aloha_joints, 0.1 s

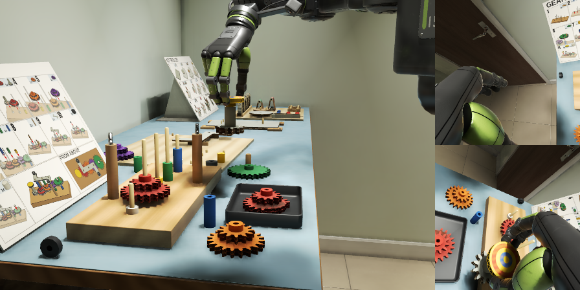R joints 90 102 -93 136 89 -51 -2, 327 -314 1023, 0 0 -100, 81 59 0, 47, tips 15 17 124, 24 79 125, 6 79 125, -10 43 56, -22 41 51. L joints 107 6 -63 95 70 -116 80, 425 -45 1272, 0 0 -100, -100 0 0, 96, tips 15 12 123, 21 -106 124, 4 -106 125, -13 -107 122, -28 -104 102. Torso joints 475. Base. Camera 665 493 1108, -35 -91 -20, -93 36 0
[1.866, 0.097, -1.092, 1.665, 1.229, -2.019, 1.404, 1.00, 0.015, 0.012, 0.123, 0.021, -0.106, 0.124, 0.004, -0.106, 0.125, -0.013, -0.107, 0.122, -0.028, -0.104, 0.102, 1.564, 1.772, -1.622, 2.370, 1.551, -0.883, -0.037, 0.49, 0.015, 0.017, 0.124, 0.024, 0.079, 0.125, 0.006, 0.079, 0.125, -0.010, 0.043, 0.056, -0.022, 0.041, 0.051, 0.475, 0.000, 0.000, 0.000]

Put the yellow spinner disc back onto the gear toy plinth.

[1.866, 0.098, -1.091, 1.667, 1.230, -2.020, 1.405, 1.00, 0.015, 0.012, 0.123, 0.021, -0.106, 0.124, 0.004, -0.106, 0.125, -0.013, -0.107, 0.122, -0.028, -0.104, 0.102, 1.589, 1.595, -1.547, 2.308, 1.495, -0.962, 0.169, 0.34, 0.016, 0.034, 0.121, 0.023, 0.071, 0.125, 0.006, 0.070, 0.123, -0.010, 0.043, 0.056, -0.021, 0.041, 0.052, 0.475, 0.000, 0.000, 0.000]
